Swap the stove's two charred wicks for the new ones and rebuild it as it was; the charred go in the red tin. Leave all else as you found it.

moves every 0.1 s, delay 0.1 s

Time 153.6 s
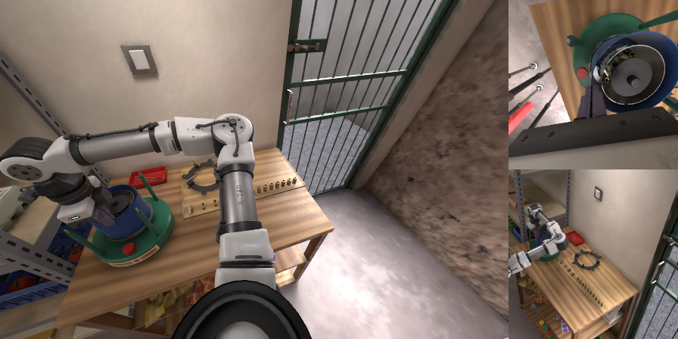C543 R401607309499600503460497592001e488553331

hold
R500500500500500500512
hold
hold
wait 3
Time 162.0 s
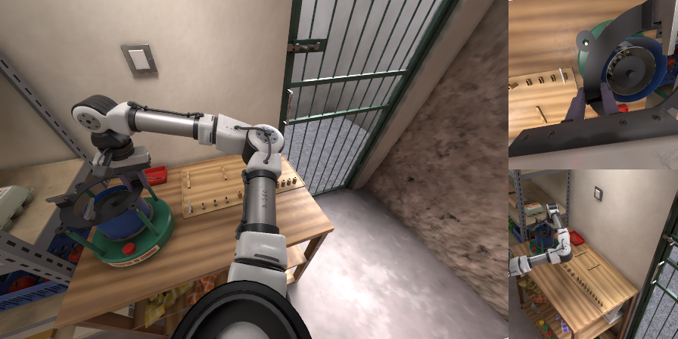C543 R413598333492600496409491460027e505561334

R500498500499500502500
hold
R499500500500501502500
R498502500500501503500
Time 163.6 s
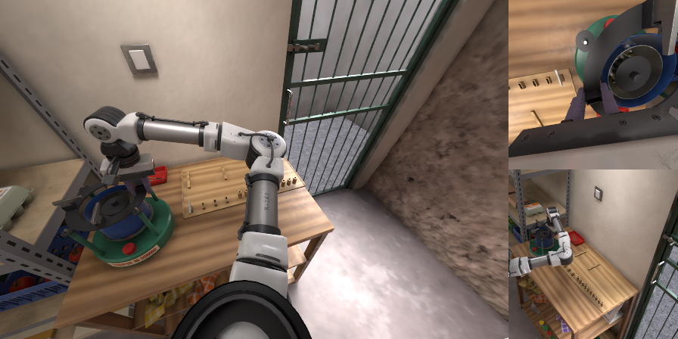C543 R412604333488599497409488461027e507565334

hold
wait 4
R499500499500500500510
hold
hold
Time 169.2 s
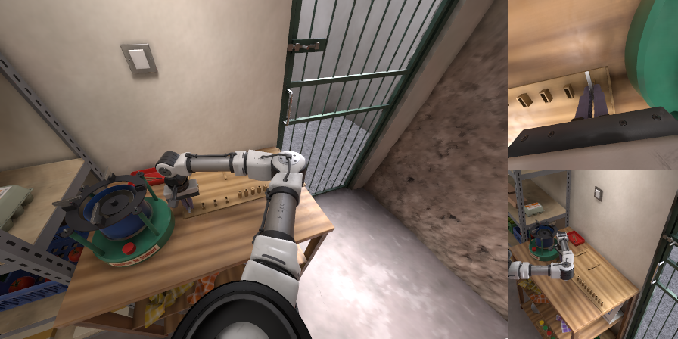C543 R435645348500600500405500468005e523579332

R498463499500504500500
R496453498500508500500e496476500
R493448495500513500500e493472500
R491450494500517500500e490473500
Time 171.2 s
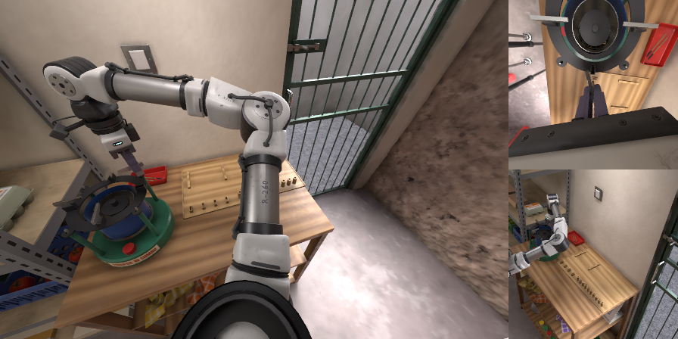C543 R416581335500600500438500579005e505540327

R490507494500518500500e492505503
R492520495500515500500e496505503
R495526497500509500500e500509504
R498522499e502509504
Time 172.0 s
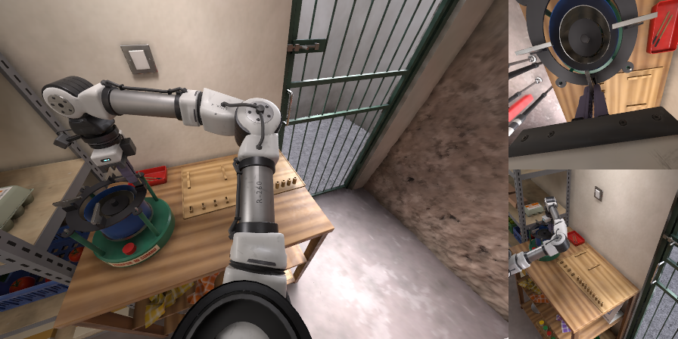C543 R413589333500600500460500592005e502544329

hold
R500502501
R499504501
R499506501
R500506501
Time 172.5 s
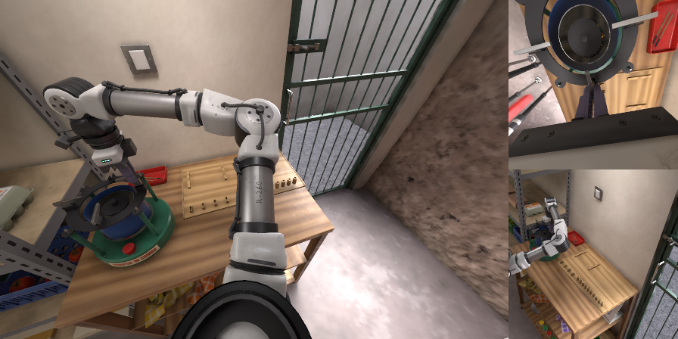C543 R412590333500600500460500592005e502544329

R500506500
R500505500
R500506500
R500506500
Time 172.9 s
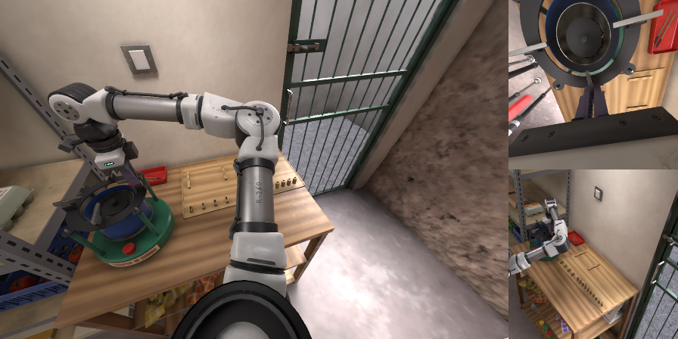C543 R412592333500600500460500592005e502546329

R500506500
R500505500
R500506500
R500506500
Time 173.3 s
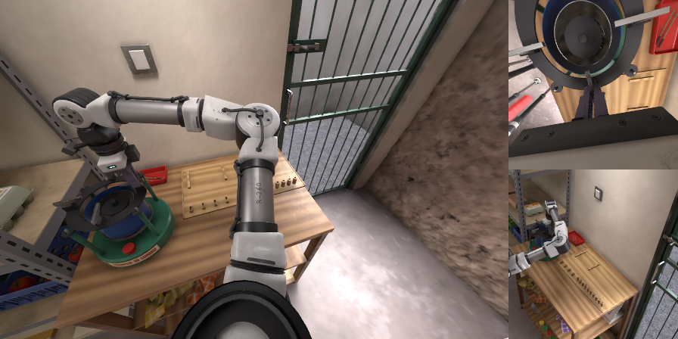C543 R412595333500600500460500592005e502547330

R500505500
R500500500
hold
hold
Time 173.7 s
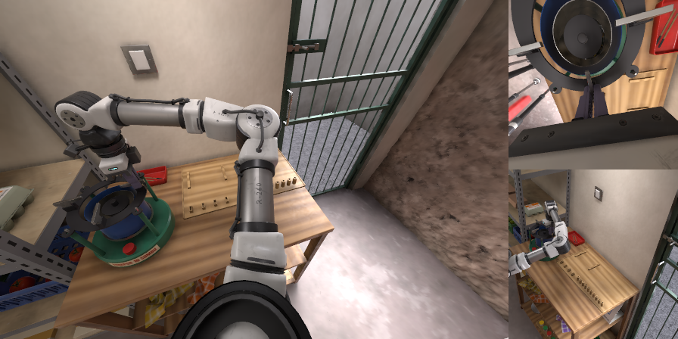C543 R412596333500600500460500592005e502548330

hold
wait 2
R500500500500500500517
hold
hold
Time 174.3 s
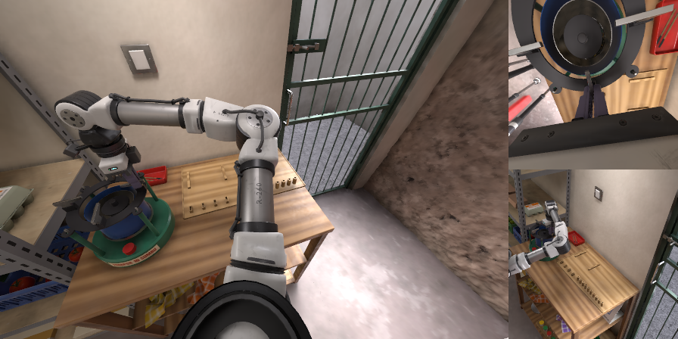C543 R412596333500600500460500592006e502548330

hold
hold
hold
R500493500500500500540
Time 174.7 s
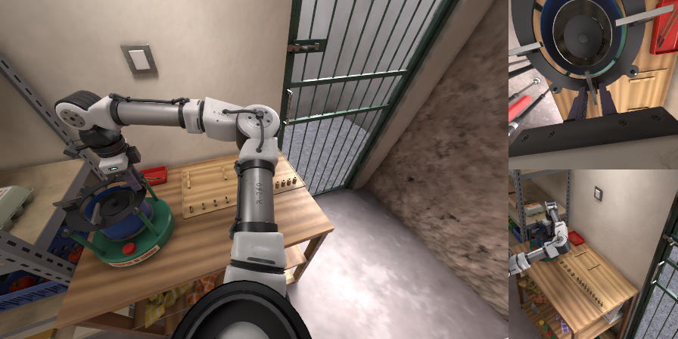C543 R412596333500600500460500592022e502548330

R500484500500500500540
R500473498500500500540
R501466495500500500540e499483493
R502464488500500500540e499481492
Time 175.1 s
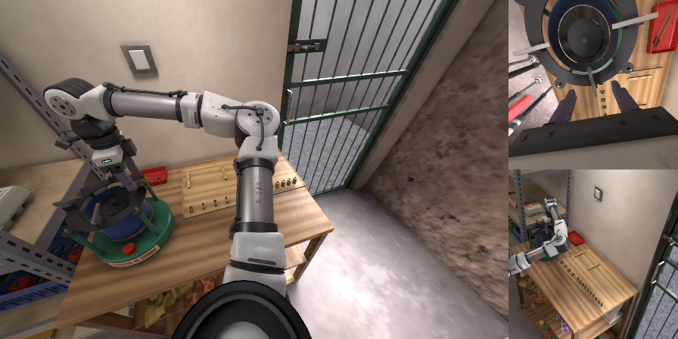C543 R412588333500600500460500592072e502546329

R502465483500501500531e500482492
R502468479e500483492
R503471478e500484492
R503478482
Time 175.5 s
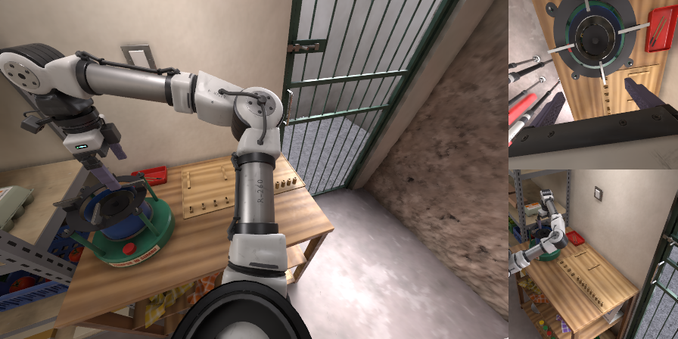C543 R413574326500600500461500592110e501538326

R502485488e498499499
R500493493
hold
R500500500
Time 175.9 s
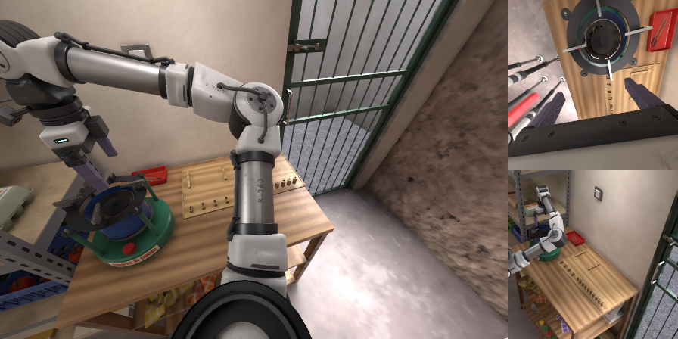C543 R414568321500600500461500592110e501536325

hold
hold
hold
hold
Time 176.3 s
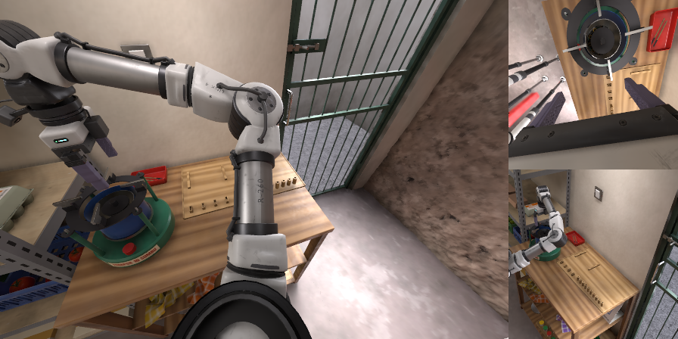C543 R414569321500600500461500592110e501536325

hold
hold
hold
hold
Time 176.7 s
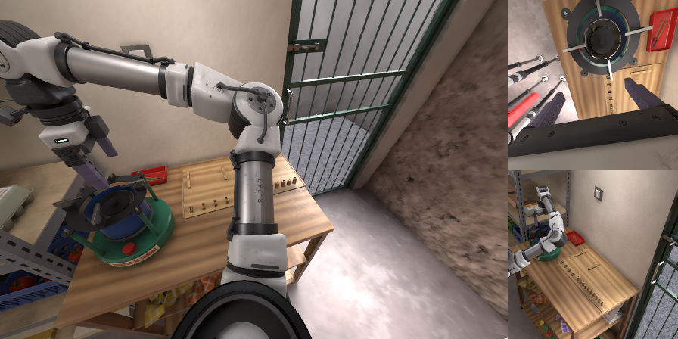C543 R414569321500600500461500592110e501536325

done
